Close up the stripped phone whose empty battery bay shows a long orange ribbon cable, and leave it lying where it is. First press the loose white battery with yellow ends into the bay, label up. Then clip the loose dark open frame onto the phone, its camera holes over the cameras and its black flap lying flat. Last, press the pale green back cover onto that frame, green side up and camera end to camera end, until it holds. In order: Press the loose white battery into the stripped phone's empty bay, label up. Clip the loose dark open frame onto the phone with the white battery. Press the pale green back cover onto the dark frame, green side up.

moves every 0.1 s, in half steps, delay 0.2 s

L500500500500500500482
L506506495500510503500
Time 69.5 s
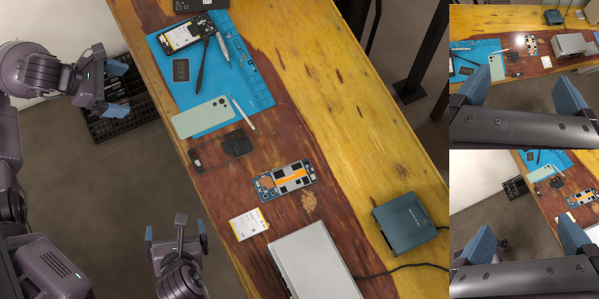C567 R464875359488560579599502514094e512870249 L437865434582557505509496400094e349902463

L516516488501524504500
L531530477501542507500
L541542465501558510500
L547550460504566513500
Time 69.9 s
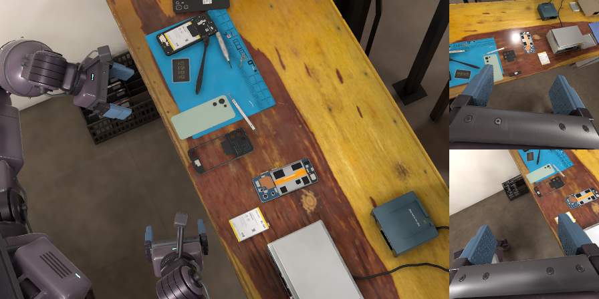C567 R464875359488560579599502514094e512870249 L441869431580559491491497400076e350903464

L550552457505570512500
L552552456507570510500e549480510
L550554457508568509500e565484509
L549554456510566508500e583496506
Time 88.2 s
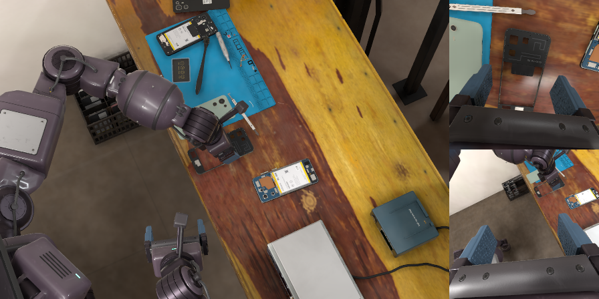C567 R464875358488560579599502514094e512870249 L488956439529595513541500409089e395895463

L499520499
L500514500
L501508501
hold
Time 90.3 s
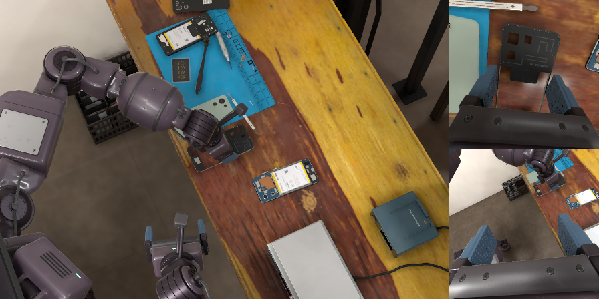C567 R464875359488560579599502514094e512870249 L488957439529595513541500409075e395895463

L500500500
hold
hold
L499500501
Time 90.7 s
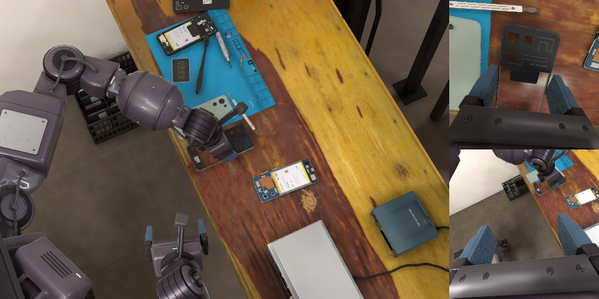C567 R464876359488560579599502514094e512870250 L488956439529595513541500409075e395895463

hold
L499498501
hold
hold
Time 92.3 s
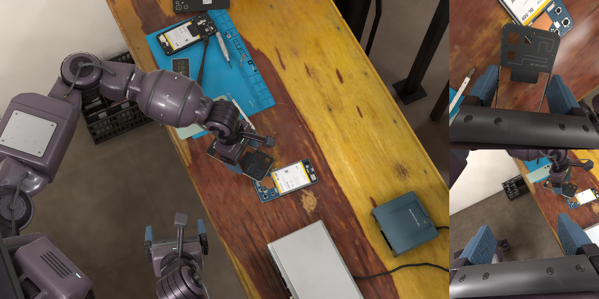C567 R464875359488560579599502514094e513870250 L502954428526595481442500418075e405897459

L528500477500578500500
L527500479500576500500
L525502480503576500500
L525500483501576499500
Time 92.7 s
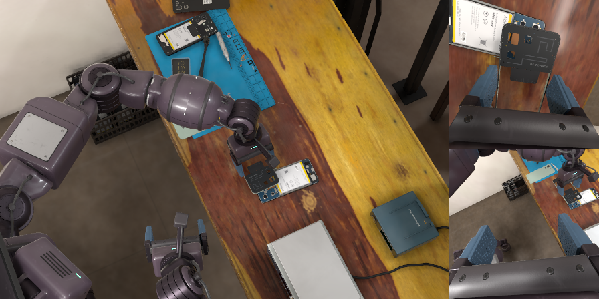C567 R464875359488560579599502514094e513870250 L508954423511594469407500464075e416901454

L526502484501576499500
L526502484501578499500
L526502487503578500500
L527502489503576500500
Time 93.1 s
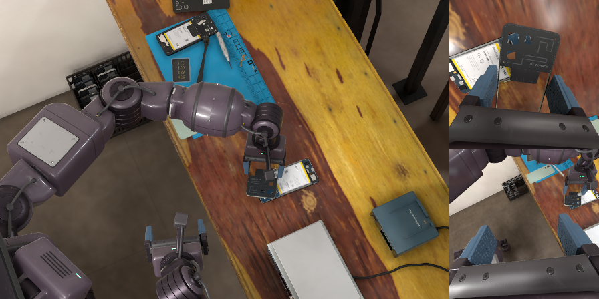C567 R464875359488560579599502514094e513870250 L513954419493594468402500521075e429902445

L529504490500576500500
L530506492500576500500
L529508493503574500500
L523510495503560500500
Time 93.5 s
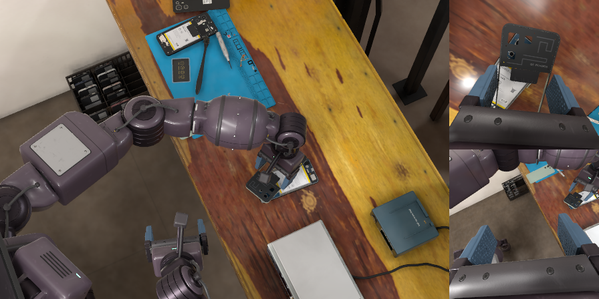C567 R464875359488560579599502514094e513870250 L519955417476594476430500572075e443901432

L516510497501540499500
L508508500501520499500
hold
hold
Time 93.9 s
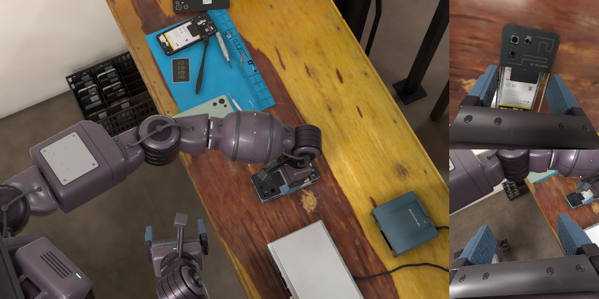C567 R464875359488560579599502514094e513870250 L524957416469594488463500593075e452900419

L500500500500500500500
hold
L499502499
L500512497506500503500
L500522497511500506500
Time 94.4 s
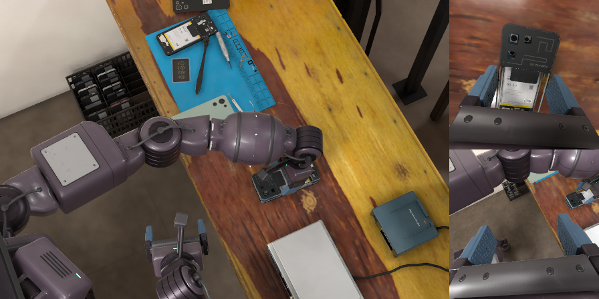C567 R464876359488560579599502514094e513870249 L524958416469594489464500593075e453900418

L502522496
L500514500
L498508504
L498504504
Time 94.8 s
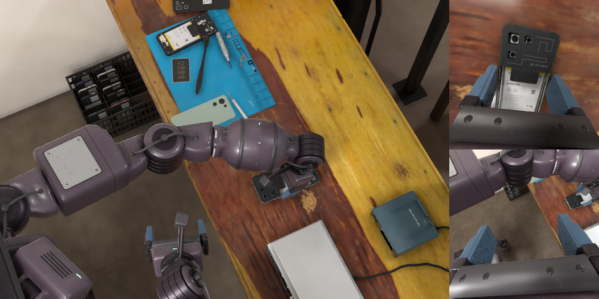C567 R464876359488560579599502514094e513870250 L524962415467594493464494593075e454901415

L497504503497500500500
L499506501496500498500
L500506503494500497500
L500508500496500498500
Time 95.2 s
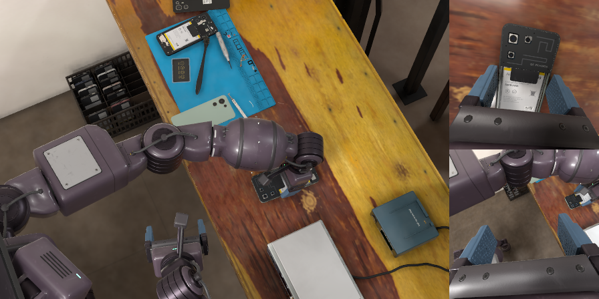C567 R464875359488560579599502514094e512870250 L523962416467594492464496593075e454902415

L500510500497500500500
L500512500
L501510501
hold
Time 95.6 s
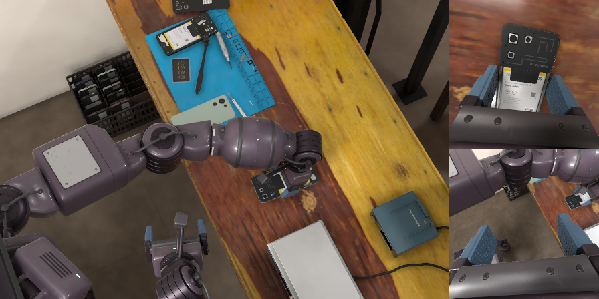C567 R464875359488560579599502514094e513870249 L523963416468594489464499593075e453903415

L500504500
L499498501
L499494501
L500490500
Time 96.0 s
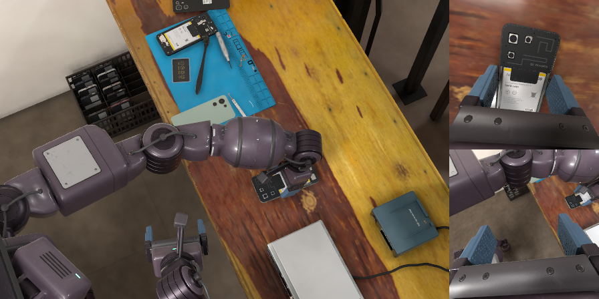C567 R464876359488560579599502514094e513870250 L524963416468594488464499593075e453903415

hold
hold
hold
hold
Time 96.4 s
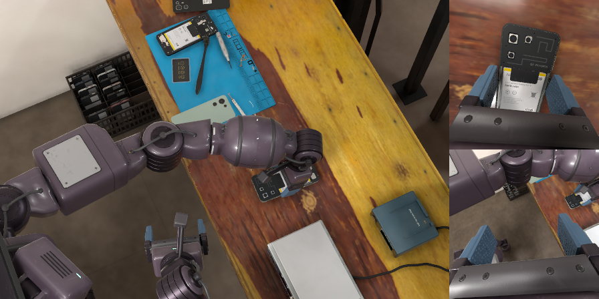C567 R464875359488560579599502514094e513870250 L524962416468594489464499593075e453902416

hold
L500504500
L500510500500500500514
L500508500500500500512
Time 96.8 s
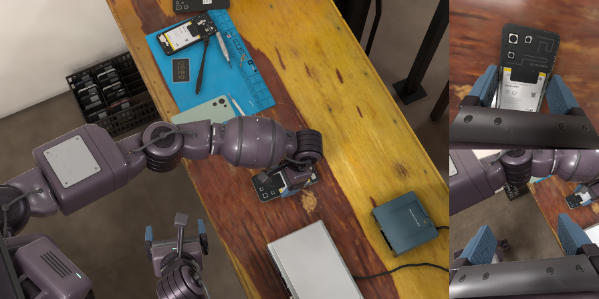C567 R464875359488560579599502514094e513870250 L524962416468594489464499593075e453902416

hold
L499502501
hold
hold
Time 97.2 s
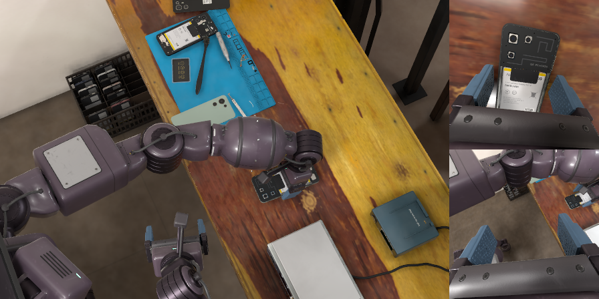C567 R464875359488560579599502514094e513870250 L524963416468594489464499593089e454903415

hold
hold
L493484507
L479466516
L459458535499500501500
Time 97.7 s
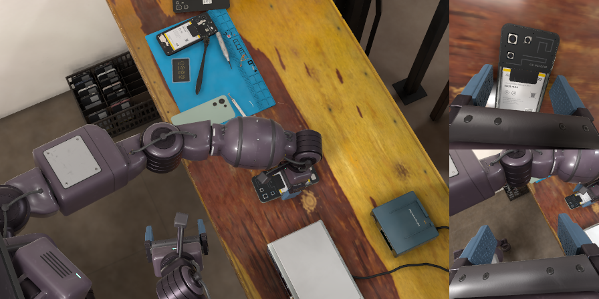C567 R464875359488560579599502514094e513870250 L523963416468594489464499593087e453903416

L438464551497498503500
L428472560498496504500
L425478563498496504500
L426482561497498503500
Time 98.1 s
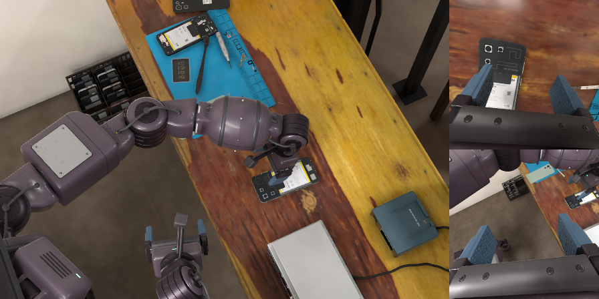C567 R464875358488560579599502514094e512870249 L513955425467594488463499593087e444899430

L425488563497498503500
L423492564498498504500e431482555
L426494564498496504500
L426496564497496503500
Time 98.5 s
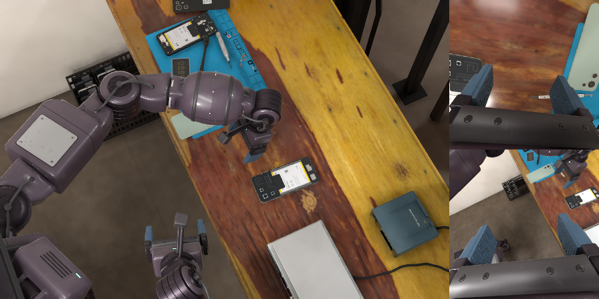C567 R464875359488560579599502514094e513870250 L497951439466593487462499592087e429897446

L425500563496498504500
L426504564498498504500
L429506562498496504500
L444510545
